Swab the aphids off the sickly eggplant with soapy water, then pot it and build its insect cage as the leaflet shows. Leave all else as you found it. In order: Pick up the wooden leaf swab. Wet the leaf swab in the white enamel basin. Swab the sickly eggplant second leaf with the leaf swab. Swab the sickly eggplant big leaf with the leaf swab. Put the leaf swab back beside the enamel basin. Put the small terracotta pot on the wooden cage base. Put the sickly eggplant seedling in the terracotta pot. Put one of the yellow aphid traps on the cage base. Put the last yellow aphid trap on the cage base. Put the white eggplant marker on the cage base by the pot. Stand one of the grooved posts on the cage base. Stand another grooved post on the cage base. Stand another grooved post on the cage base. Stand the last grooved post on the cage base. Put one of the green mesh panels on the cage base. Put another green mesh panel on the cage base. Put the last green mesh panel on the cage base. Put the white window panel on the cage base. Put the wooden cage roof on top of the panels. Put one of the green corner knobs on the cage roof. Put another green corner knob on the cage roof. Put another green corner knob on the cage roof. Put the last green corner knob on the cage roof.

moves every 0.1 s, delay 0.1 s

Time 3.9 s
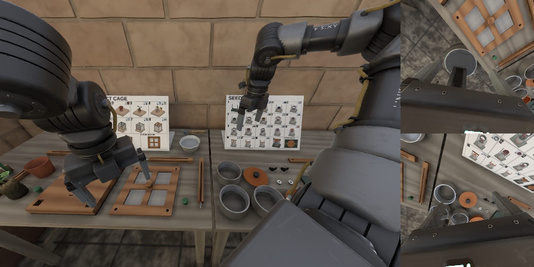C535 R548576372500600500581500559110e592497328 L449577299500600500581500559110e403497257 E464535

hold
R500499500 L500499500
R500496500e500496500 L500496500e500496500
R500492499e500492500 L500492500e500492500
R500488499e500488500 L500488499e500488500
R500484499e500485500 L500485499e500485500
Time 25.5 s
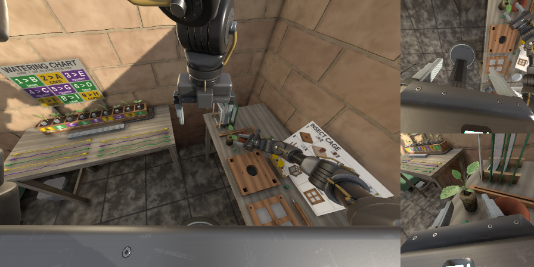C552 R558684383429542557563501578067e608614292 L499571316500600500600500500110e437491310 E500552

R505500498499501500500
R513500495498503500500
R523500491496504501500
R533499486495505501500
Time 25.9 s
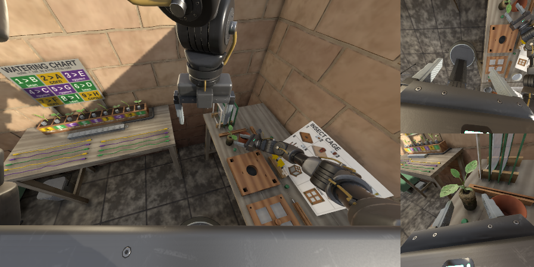C552 R563684381431544558566503575067e612614289 L499571316500600500600500500110e437491310 E500552

R540497482494507501500
R548494478494508500500
R554491474493509500500
R557486472492510500500
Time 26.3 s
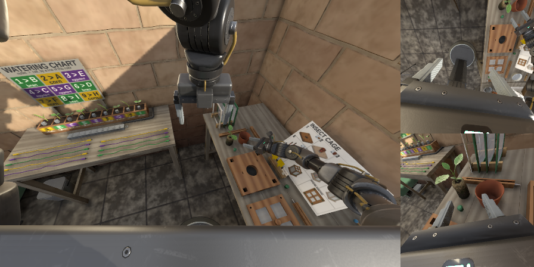C552 R579683374437548561572509569067e625610278 L499571316500600500600500500110e437491310 E500552

R560481469492510499500
R560475466492510498500
R558468464492509497500
R553462464493508497500
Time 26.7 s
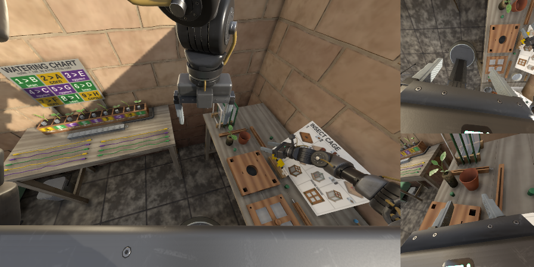C552 R603674361447556563582515556067e642597262 L499571316500600500600500500110e437491310 E500552

R548457465493508496500
R540454465493507494500
R531452467493505493500
R522451469493504493500
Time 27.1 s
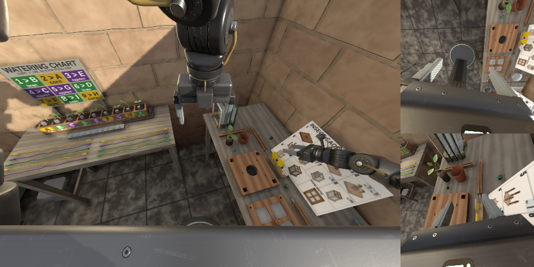C552 R622656347459566562588513545067e653572248 L499571316500600500600500500110e437491310 E500552

R513454471493503493500
R506456474493502492500e505440488 Le501500500
R499459475493500492500e500441493
R493465477493499493500e496445500
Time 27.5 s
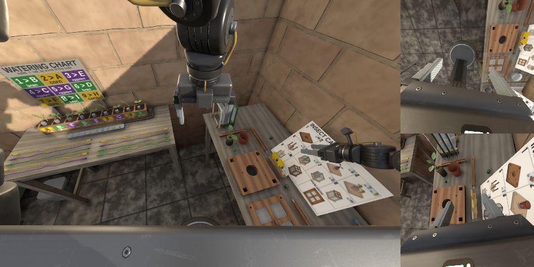C552 R627637335469576557592507540067e656547243 L499571316500600500600500500110e437491310 E500552

R490470480494499493500e493450503
R488475482494499494500e492457504
R488481484494498495500e492464504
R490484487495498496500e492470505
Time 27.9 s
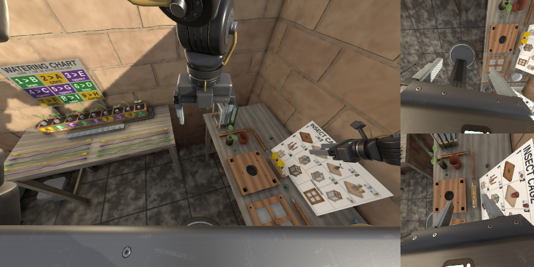C552 R623626327476583550591502540067e653528244 L499571316500600500600500500110e437491310 E500552

R491490490497498497500e493478505
R494493493498499498500e495485503
R496497496e497492503
Re499497501
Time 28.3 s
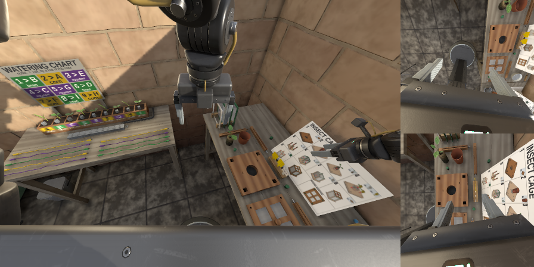C552 R620622323479586546591500542067e651521245 L499571316500600500600500500110e437491310 E500552

hold
R500500500
hold
R500499500500500499500
B506500496
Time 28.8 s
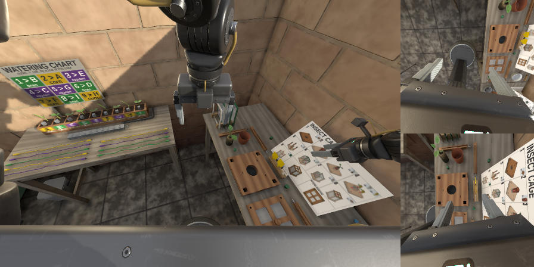C552 R620622323479586546591500542067e651521246 L499571316500600500600500500110e437491310 E500552

B518500488
B533499476
R501503505 L501502507 B546498465
R502504506 B555498459
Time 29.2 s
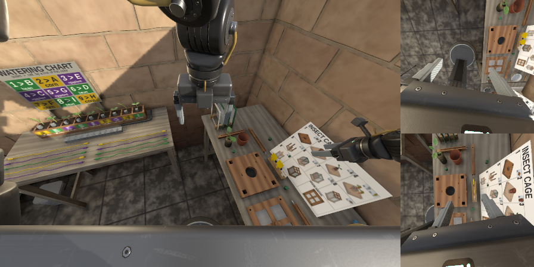C552 R620621324479586546591499542067e652521248 L499571317500600501600500500110e439492316 E500552

B560497458
B561497458
R500499497 B557498461
B548498468
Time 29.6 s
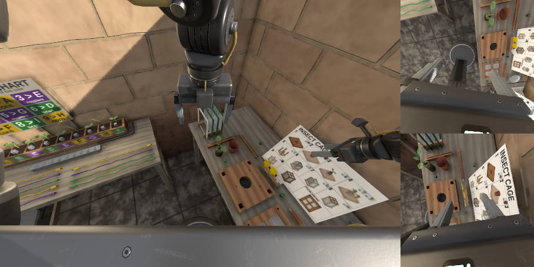C552 R620622322479587545591500542067e651521245 L499572316500600500600500500110e438491312 E500552

B537499474
B523499485
R499498497
R498498497
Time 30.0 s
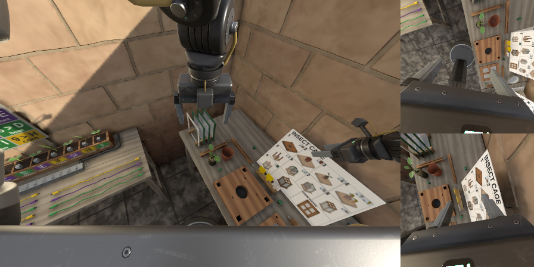C552 R620622322479587545591500542067e650521244 L499572316500600499600500500110e437491308 E500552

L498498494
hold
hold
hold
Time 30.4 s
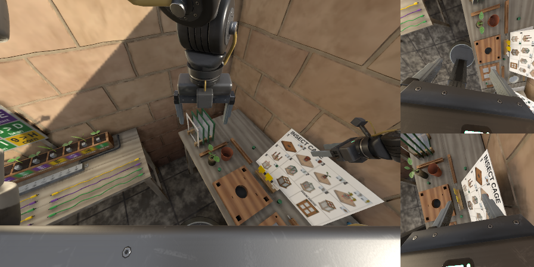C552 R620621323479586546591499542067e651521247 L499571317500600500600500500110e437491311 E500552

hold
hold
hold
hold
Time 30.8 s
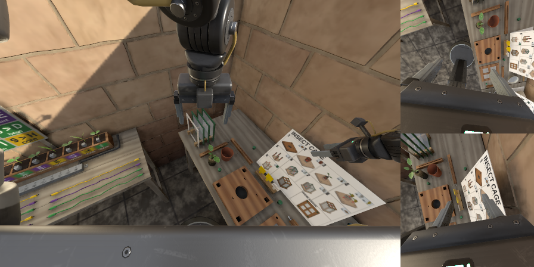C552 R620622323479587545591500542067e651521245 L499572316500600500600500500110e437491309 E500552

R503491495500500500464
R509483491
R522482480499500498500
R533488467497499495500
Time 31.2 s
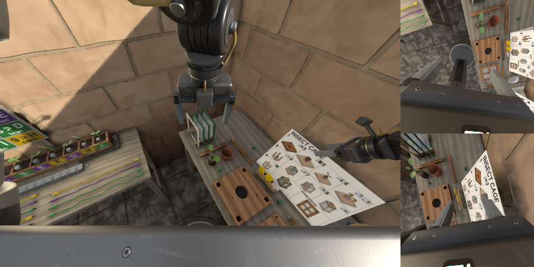C552 R622617320479587545591500542049e648514241 L499572316500600500600500500110e437491310 E500552

R539495458496499493500
R540501456496500493500
R541506457496500493500
R542508458495499492500
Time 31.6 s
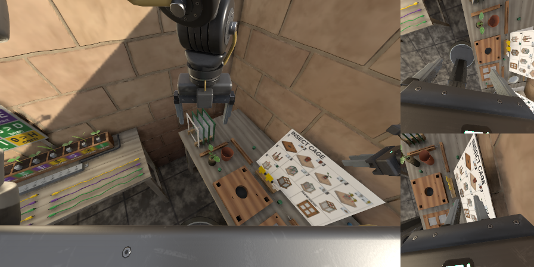C552 R638616304487590541590494543031e644506232 L499571317500600500600500500110e437491310 E500552

R541512458494499492500e494491492
R539515457494500492500e497495495
R538517459495500492500e500501496
R538520461495499492500
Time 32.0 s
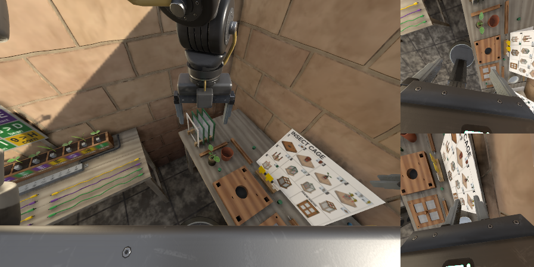C552 R657622284498594533588486544031e643504229 L499571317500600500600500500110e437491310 E500552

R537527462495499492500
R537533463495500492500
R534539466494500492500
R532543468494500492500
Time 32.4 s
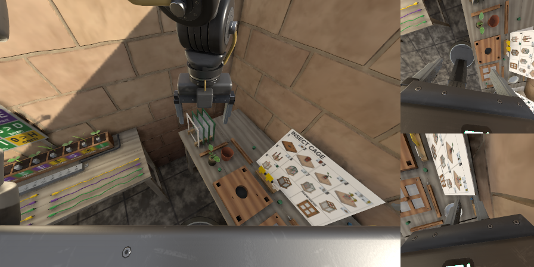C552 R670633271507596528586481546031e647512229 L499571317500600500600500500110e437491310 E500552

R528545470494500492500
R525547472494500492500
R523549476494499492500
R522550479495499493500
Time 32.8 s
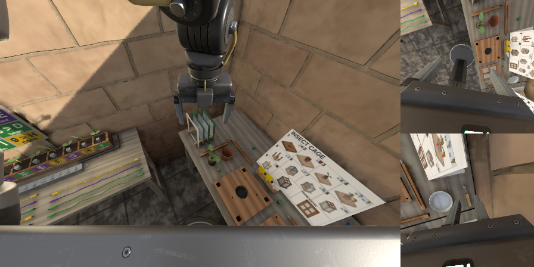C552 R681652259517597519584476549031e653527232 L499571317500600500600500500110e437491310 E500552

R521551481496500494500
R519553482
R517554483499501498500
R514551485
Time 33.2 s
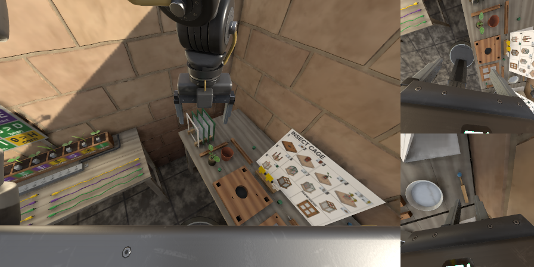C552 R690673251522596515582473551031e656548235 L499571317500600500600500500110e437491310 E500552

R510544490
R506534495500500499500
R503522500
R501513501
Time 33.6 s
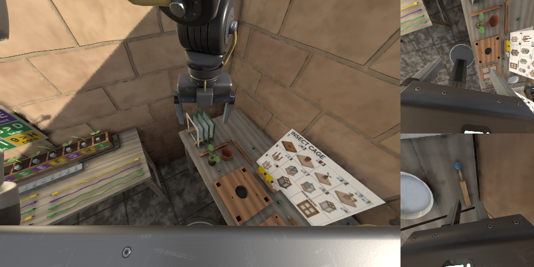C552 R694690247523596515582472551031e655564238 L499571317500600500600500500110e437491310 E500552

R500506501
hold
hold
R500507502
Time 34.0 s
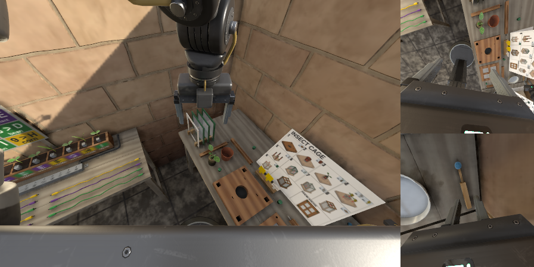C552 R694692247524596515582472550031e655566238 L499571317500600500600500500110e437491310 E500552

R500514503
R500521504
R502523503
R502523503
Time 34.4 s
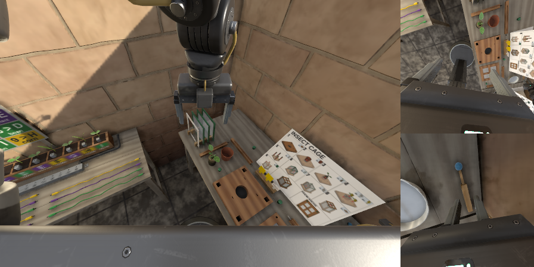C552 R695698249523596515582472550031e654574239 L499571317500600500600500500110e437491310 E500552

R502518502
R502512502
R501507501
R500504501
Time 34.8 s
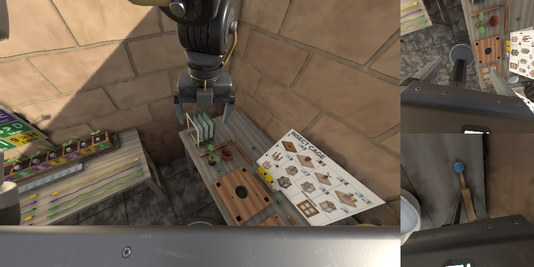C552 R696705250524596515582472550031e652581239 L499571317500600500600500500110e437491310 E500552

hold
hold
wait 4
R500501500
R500502500
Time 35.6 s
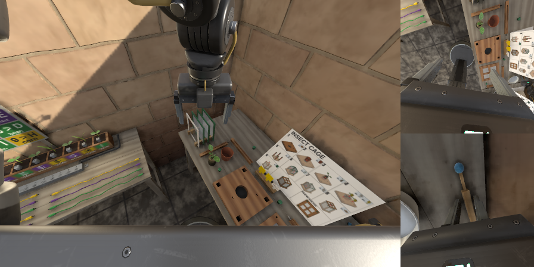C552 R696706250524596515582472550031e652582239 L499571317500600500600500500110e437491310 E500552

R500502500
R500501500
R500501500
R500501500
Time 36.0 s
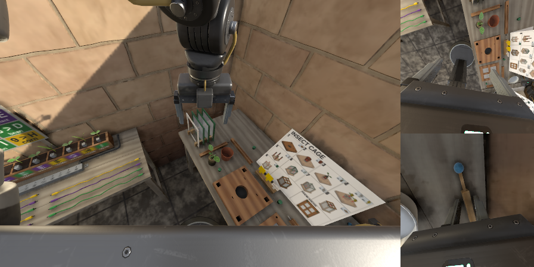C552 R696707250524596515582472550031e651583239 L499571317500600500600500500110e437491310 E500552

R500501500
R500501500
R500502500
hold
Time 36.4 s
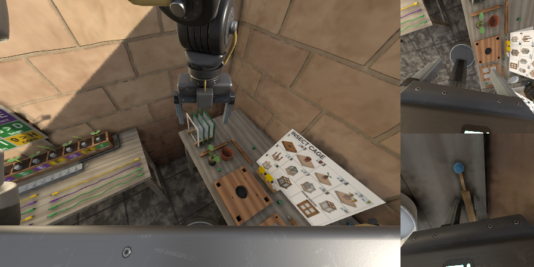C552 R696707250524596515582472550030e651584239 L499571317500600500600500500110e437491310 E500552

R500500500
hold
hold
hold
